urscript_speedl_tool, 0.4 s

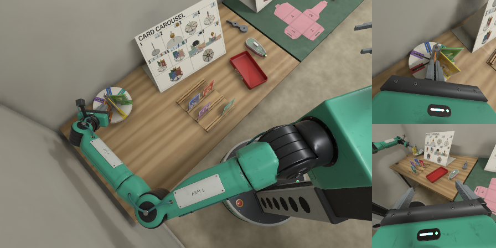R 710 730 613, -94 35 5, 7 5 100, 110. L -357 877 379, 7 63 77, 100 0 -10, 2. Base. Camera 1767, 0 95 32, 100 0 0

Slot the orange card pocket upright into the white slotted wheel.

speedl(in_tool([0.000, 0.000, 0.000, 0.00, 0.00, 0.00]), a=5) # right
rq_move(0) # right
speedl(in_tool([-0.001, 0.014, -0.001, 0.26, -0.02, -0.22]), a=5) # left
rq_move(254) # left
set_base([0.000, 0.000, 0.000])
